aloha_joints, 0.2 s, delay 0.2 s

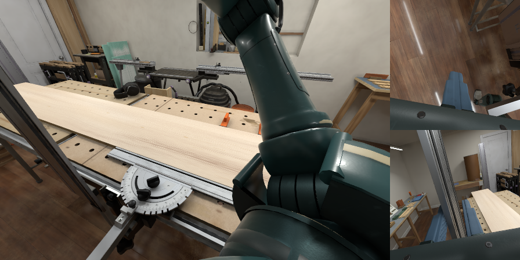R joints 132 28 -78 99 53 -64 -113, 495 -10 582, 93 36 3, 36 -93 0, 25. L joints 116 54 -101 120 -88 85 56, 436 206 166, 31 1 -95, -16 -98 -7, 0. Torso joints 388. Base. Head -45 35. Camera 91 -62 433, 58 -58 -57, -71 -71 0
[2.031, 0.940, -1.755, 2.101, -1.534, 1.483, 0.976, 0.00, 2.298, 0.490, -1.361, 1.728, 0.932, -1.115, -1.976, 0.22, 0.388, 0.000, 0.000, 0.000, -0.784, 0.611]

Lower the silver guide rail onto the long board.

[2.031, 0.939, -1.755, 2.101, -1.534, 1.483, 0.977, 0.00, 2.199, 0.674, -1.321, 1.779, 0.898, -1.013, -1.935, 0.22, 0.388, 0.000, 0.000, 0.000, -0.783, 0.611]
